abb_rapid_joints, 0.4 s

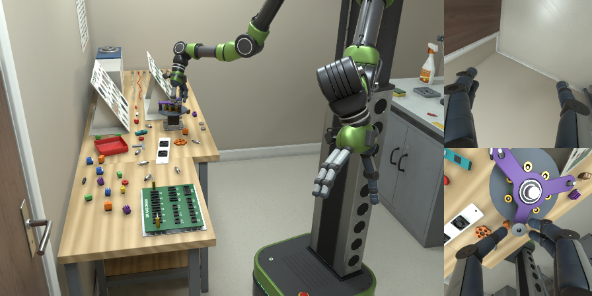R joints 54 22 63 36 -88 85, 422 -603 952, -6 -4 -100, -78 -62 8, 34, tips 0 -26 145, 12 25 147, -12 25 147. L joints 41 37 76 -30 -114 -46, 532 685 1184, 33 34 -88, -94 6 -33, 126, tips 0 75 145, 12 -74 147, -12 -74 147. Torso joints 842. Base. Camera 1101 1258 1654, -40 -81 -43, -90 44 1
T_ROB_R: MoveAbsJ [54.4,21.8,62.8,35.8,-87.5,84.5], vmax, fine, tool0;
T_ROB_R: g_MoveTo 33.9;
T_ROB_R: Set_thumb [0.0,-26.0,145.2];
T_ROB_R: Set_index [11.5,25.0,146.7];
T_ROB_R: Set_middle [-11.5,25.1,146.9];
T_ROB_L: MoveAbsJ [41.0,36.6,76.4,-30.0,-113.8,-46.1], vmax, fine, tool0;
T_ROB_L: g_MoveTo 126.1;
T_ROB_L: Set_thumb [0.0,75.2,145.4];
T_ROB_L: Set_index [11.5,-74.1,146.5];
T_ROB_L: Set_middle [-11.5,-74.1,146.5];
Set_torso [842.3];
Set_base [0.0,0.0,0.0];

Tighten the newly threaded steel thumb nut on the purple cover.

T_ROB_R: MoveAbsJ [52.8,29.0,51.5,26.6,-104.8,49.8], vmax, fine, tool0;
T_ROB_R: g_MoveTo 34.1;
T_ROB_R: Set_thumb [0.0,-26.1,145.2];
T_ROB_R: Set_index [11.5,25.1,146.6];
T_ROB_R: Set_middle [-11.5,24.6,146.9];
